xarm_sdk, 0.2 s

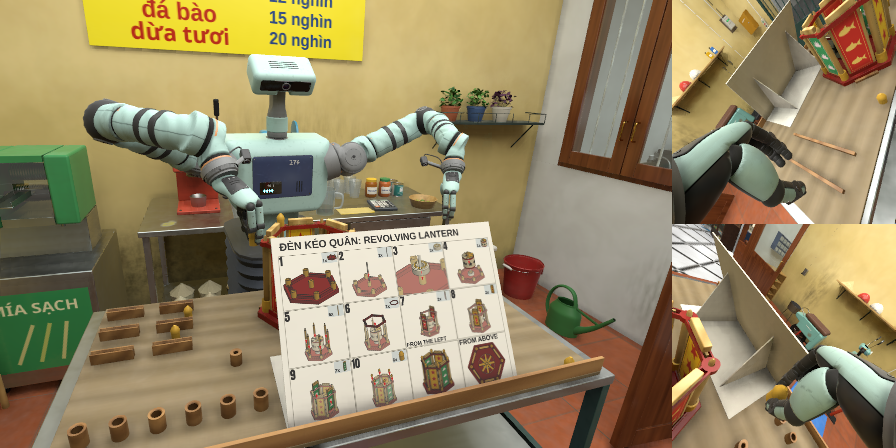R 572 -191 250, 1 15 -99, 95 31 6, 6, tips 13 26 104, 13 51 105, 6 38 53. L 409 366 193, 0 0 -100, -87 50 0, 29, tips 12 -19 104, 17 -60 106, 3 -60 105. Base. Camera 1237 -321 510, -87 38 -33, 39 92 3
right.set_servo_cartesian([572.5, -191.2, 250.2, 176.7, -7.9, 108.3])
right.set_gripper_position(61)
right.move_thumb(12.7, 26.1, 103.8)
right.move_index(13.1, 50.9, 104.8)
right.move_middle(5.7, 38.0, 52.5)
left.set_servo_cartesian([409.0, 365.8, 192.8, -179.9, 0.0, -119.9])
left.set_gripper_position(308)
left.move_thumb(12.2, -18.5, 104.3)
left.move_index(17.3, -60.3, 105.6)
left.move_middle(3.2, -60.3, 105.4)
base.move(0.0, 0.0, 0.0)

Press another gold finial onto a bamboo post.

right.set_servo_cartesian([570.3, -153.9, 250.0, 177.4, -8.0, 109.8])
right.set_gripper_position(0)
right.move_thumb(13.8, 34.1, 101.6)
right.move_index(14.5, 43.3, 102.4)
right.move_middle(5.6, 37.5, 53.2)
left.set_servo_cartesian([409.6, 366.3, 192.4, -179.9, 0.0, -119.9])
left.set_gripper_position(306)
left.move_thumb(12.3, -18.3, 104.3)
left.move_index(17.3, -60.4, 105.6)
left.move_middle(3.2, -59.6, 105.3)
